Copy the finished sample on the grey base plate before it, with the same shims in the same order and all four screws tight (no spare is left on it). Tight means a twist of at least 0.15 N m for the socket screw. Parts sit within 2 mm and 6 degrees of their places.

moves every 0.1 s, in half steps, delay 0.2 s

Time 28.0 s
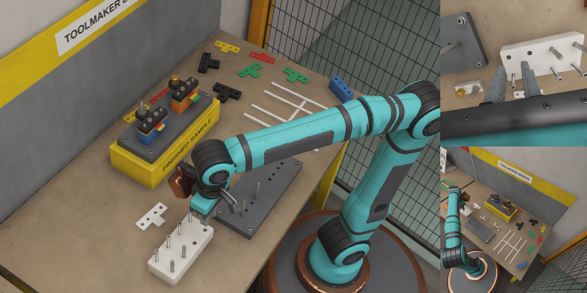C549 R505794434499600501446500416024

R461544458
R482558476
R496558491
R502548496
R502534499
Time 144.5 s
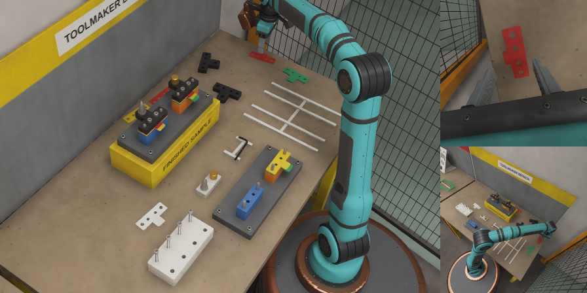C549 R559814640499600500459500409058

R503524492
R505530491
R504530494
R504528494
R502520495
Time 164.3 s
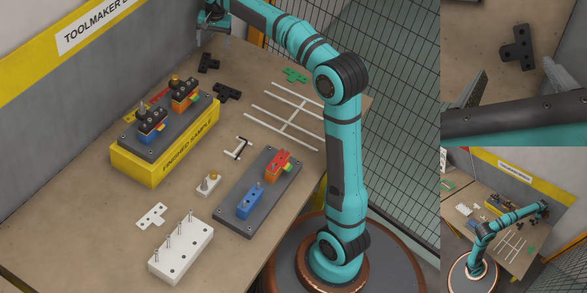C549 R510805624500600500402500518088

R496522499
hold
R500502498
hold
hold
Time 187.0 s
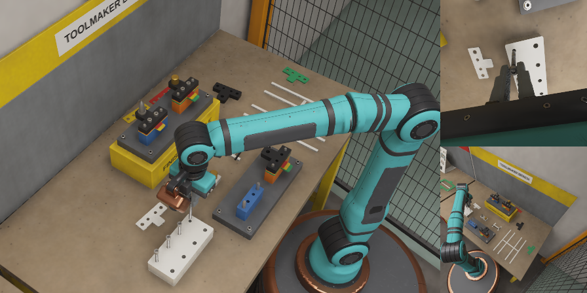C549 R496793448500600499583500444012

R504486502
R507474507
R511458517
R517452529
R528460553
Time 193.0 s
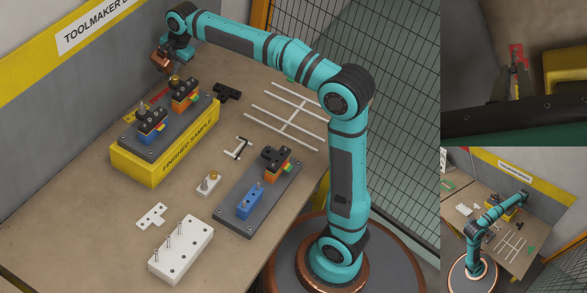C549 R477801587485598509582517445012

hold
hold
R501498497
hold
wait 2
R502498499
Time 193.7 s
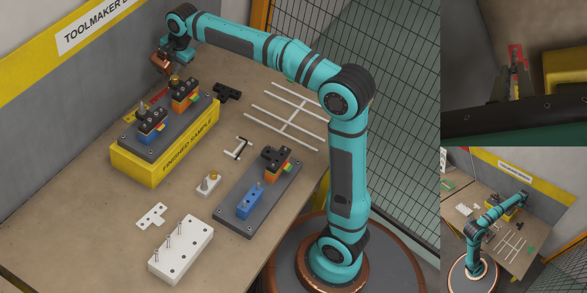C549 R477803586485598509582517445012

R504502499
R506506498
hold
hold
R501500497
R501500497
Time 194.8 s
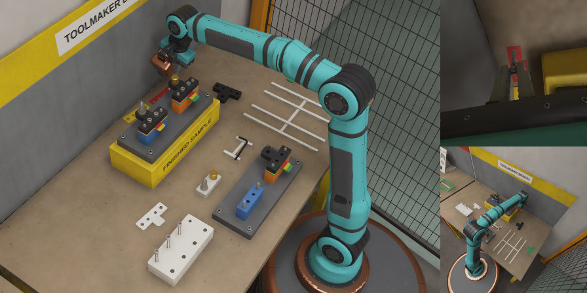C549 R477805586485598509582517445012

R501502497
hold
R502502499
hold
R500502500
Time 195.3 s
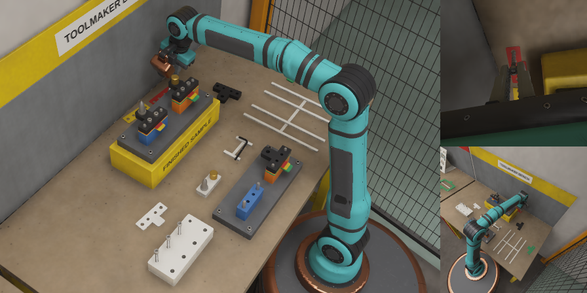C549 R477805586485598509582517445012

hold
R502502499
R502498499
hold
hold
hold
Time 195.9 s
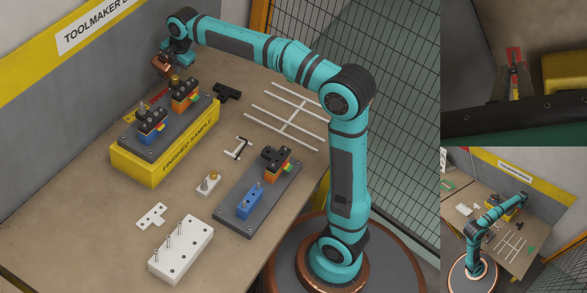C549 R477806586485598509582517445012

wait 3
R504498502
R506496506
R507498507
R509498506
R509498506
R509498506
R507498507
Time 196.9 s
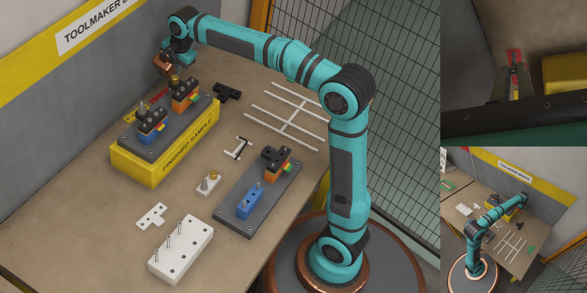C549 R478806587485598509582517445013

R507498507
R507496507
R508498504
R508498504
R508498504
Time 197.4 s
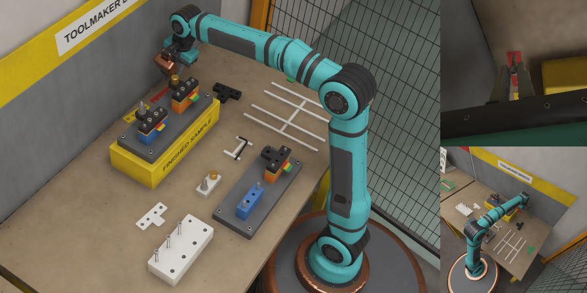C549 R480806589485598509582517445012

R507498507
R507498507
R507498507
R509498506
R509498506
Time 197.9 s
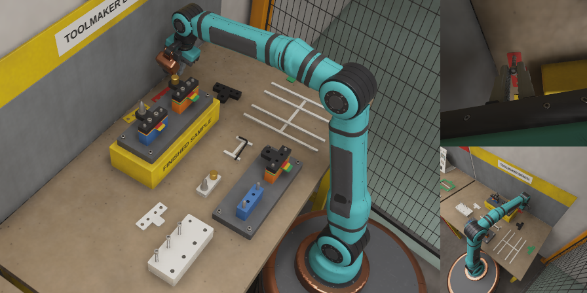C549 R481806591485598509582517445012

R509498506
R509498506
R507498507
R507498507
R506498506
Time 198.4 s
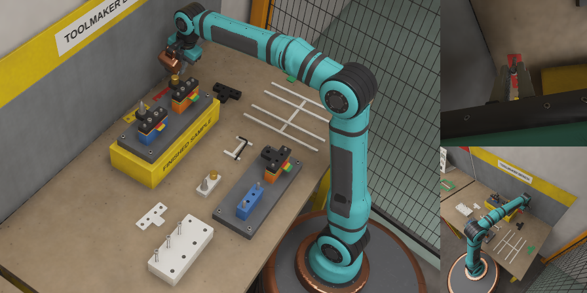C549 R483806593485598509582517445012

R508498504
R508498504
hold
hold
hold
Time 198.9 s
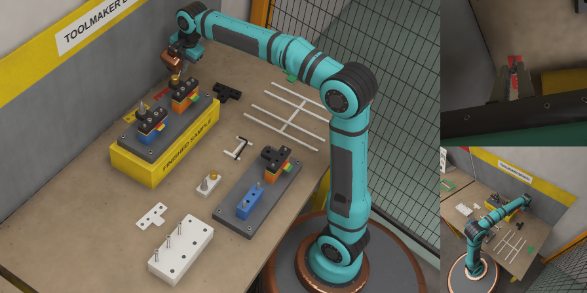C549 R484806595485598509582517445012

hold
R503496501
R505496504
R509496506
R509496506
R510496508
R508496509
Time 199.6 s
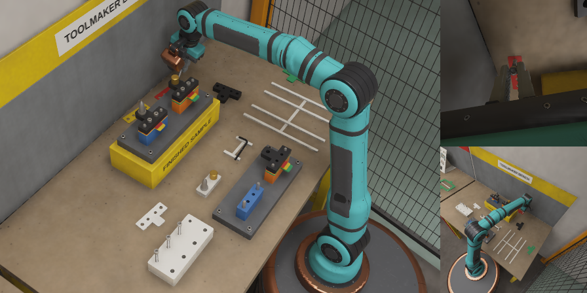C549 R485806596485598509582517445012

R508496509
R509496506
R509498506
R510498508
R511498509
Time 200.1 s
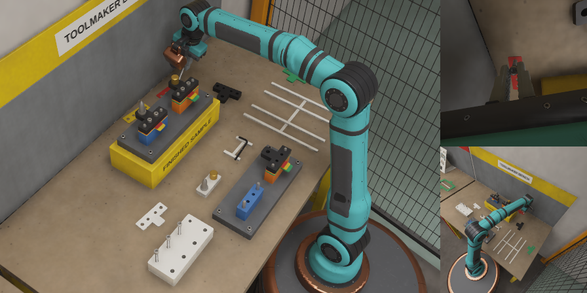C549 R487806598485598509582517445012

R511498509
R511498509
R509500511
R509500511
R508498509
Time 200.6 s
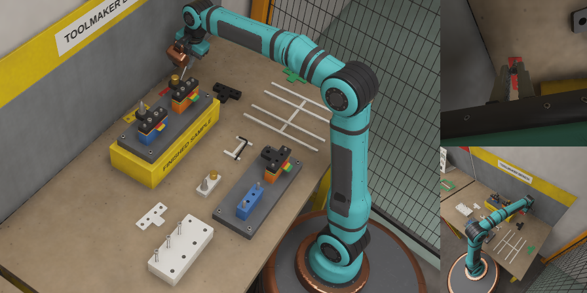C549 R489806600485598509582517445012

R510496508
R510496508
R510496508
R510496508
R511496505
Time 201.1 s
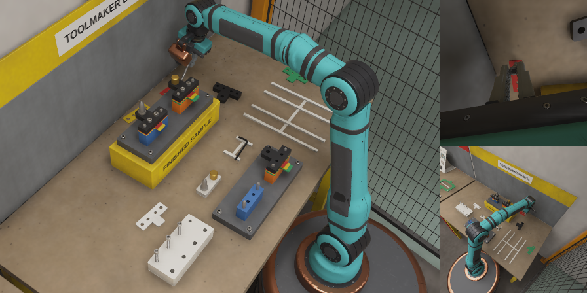C549 R491807603485598509582517445012

R511496505
R511496505
R510498508
R510498508
R507498507
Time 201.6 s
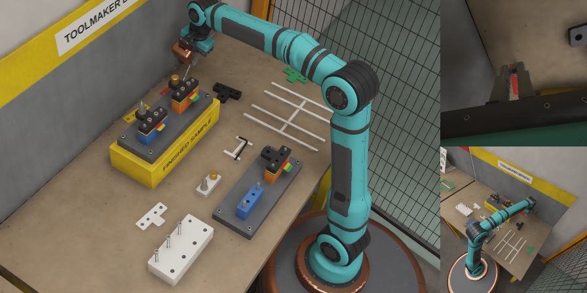C549 R493806605485598509582517445012

R505496504
hold
hold
hold
R505488497
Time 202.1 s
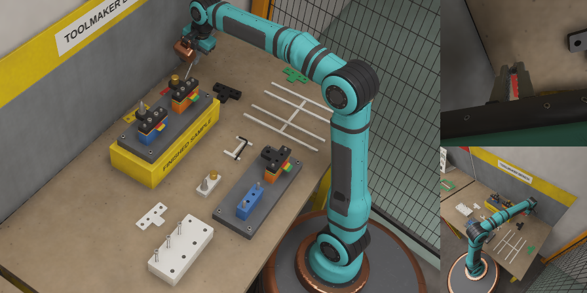C549 R494806606485598509582517445012

R510476493
R515458490
R523446484501500497500
R543440474503500493500
R563440460505500489500
R578444448507500486500
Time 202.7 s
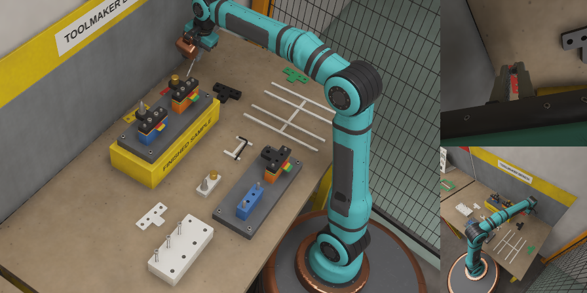C549 R496801605485599509582517445012

R586448441509502482500
R586452438510502479500
R589454439510502479500
R592454440508502480500
R594452439509502480500
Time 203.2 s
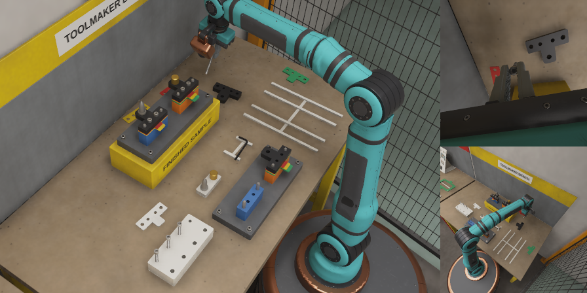C549 R512789595496599515583511446012

R593452437509502480500
R590456436509502480500
R582460432508502483500
R574466423506502484500
R559476411505502489500
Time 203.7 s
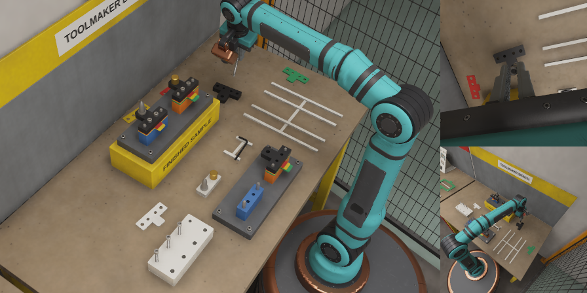C549 R532780582511597522584503445012

R546484400
R537490394501500497500
R534494393
R532496392
R530494394
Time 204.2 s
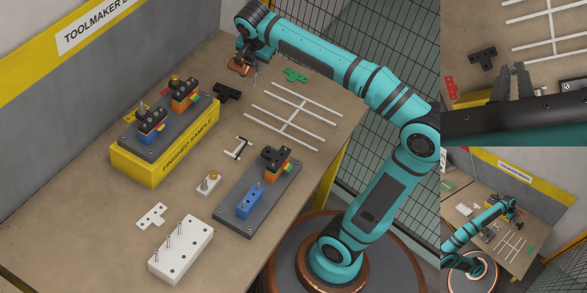C549 R545775562518595525583499444012

R529494392
R528496390
R530498389
R531498388
R531496391
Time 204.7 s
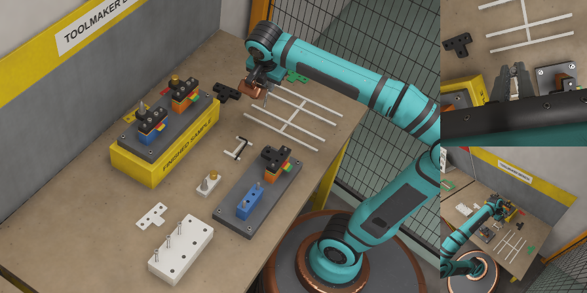C549 R551774538518595525583499445012

R529496392
R528498397
R529502402
R528504412
R525504426
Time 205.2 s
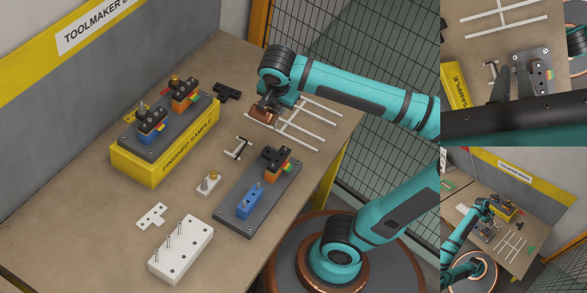C549 R558774514518595526583499445012

R517514450
R508524473
R501526487
R498518494
R499510498
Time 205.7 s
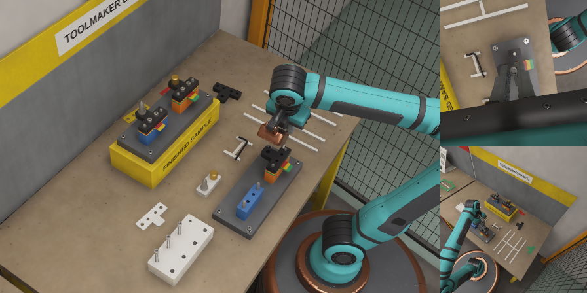C549 R563776500518595525583499445012

hold
hold
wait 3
R502500499
R503506501
R503510501
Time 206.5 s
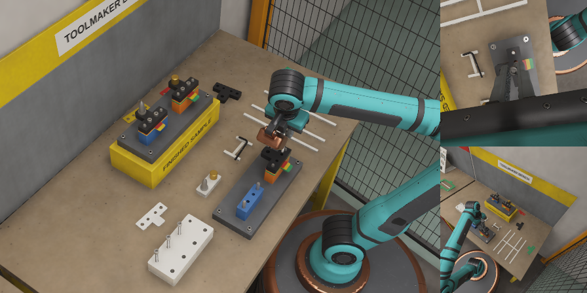C549 R562779500518595525583498444012

R503510501
R502508499
R500506500
R500506500
R500506500
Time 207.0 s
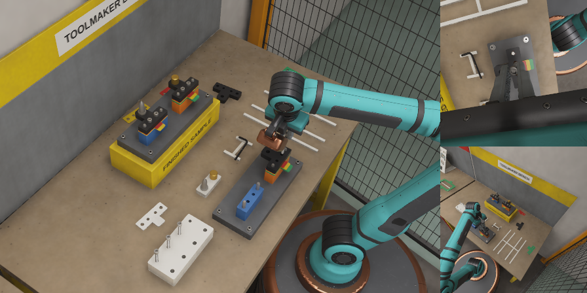C549 R562781500518595525583499445012

R502506499
R502506499
R502506499
R502506499
R502506499
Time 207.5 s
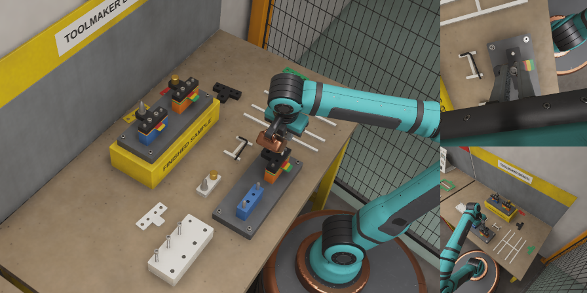C549 R562783500518595525583498445012

R502506499
R501506497
R501508497
R500508500
R503508501
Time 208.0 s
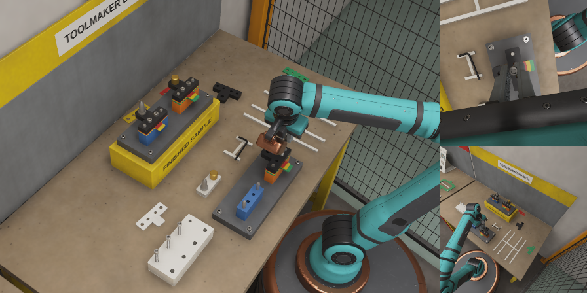C549 R563784500518595525583498444012

R503506501
R503506501
R502506499
R501508502
R502498499
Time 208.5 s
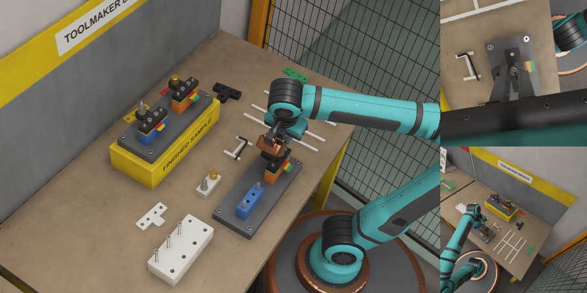C549 R563786500518595525583499445012

R500498500
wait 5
R502500499
R502502499
R502504499
R501504497
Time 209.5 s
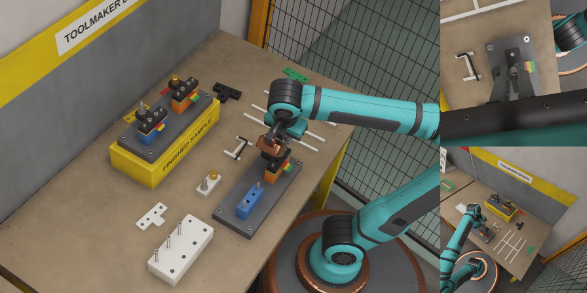C549 R563787500518595525583499444012

R501502497
R501502497
R500504500
R500504500
R499504498
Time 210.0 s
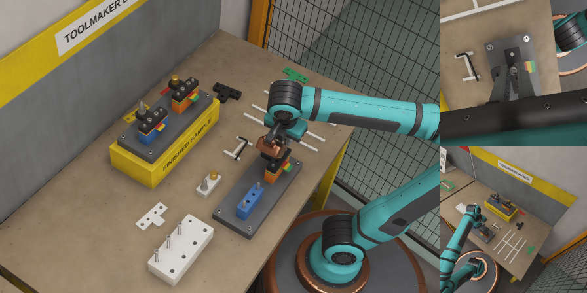C549 R563788500518595525583499444012

R501504497
R502504499
R502504499
R502504499
R502504499
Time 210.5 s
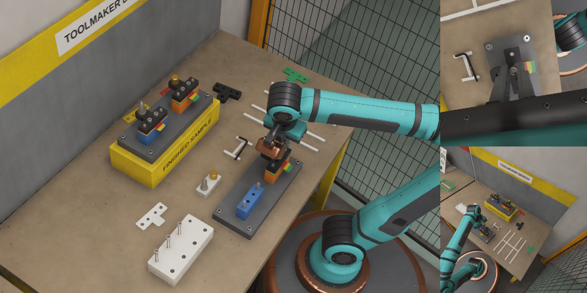C549 R563789500518595525583499445012

R502504499
R502504499
R502504499
R500504500
R500504500
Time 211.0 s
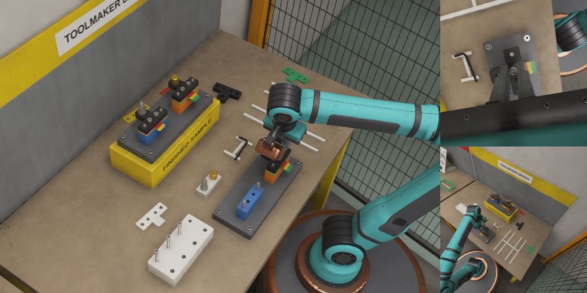C549 R563790500518595525583499445012

R500504500
R502504499
R502504499
R502504499
R499504498
